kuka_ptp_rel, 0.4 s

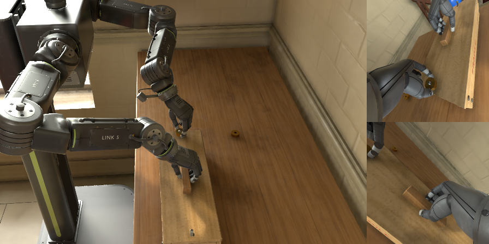R joints 51 101 -71 123 68 -35 30, 410 -412 109, 0 2 -100, 100 9 0, 17, tips 13 23 105, 18 53 105, 4 53 105, -10 52 103, -23 52 91. L joints 81 -8 -96 93 46 -69 69, 407 -225 110, 1 0 -100, -77 64 -1, 9, tips 4 -25 105, 23 -55 106, 5 -37 58, -8 -34 52, -18 -34 48. Torso joints 743. Base. Camera 349 -1167 893, 6 78 -62, 100 -7 0

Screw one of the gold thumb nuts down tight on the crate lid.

R: GRIP(1.4)
L: GRIP(8.4)
L: SET_thumb({thumb_x -9.4, thumb_y 12.4, thumb_z 1.9})
L: SET_index({index_x 7.8, index_y -12.6, index_z 2.6})
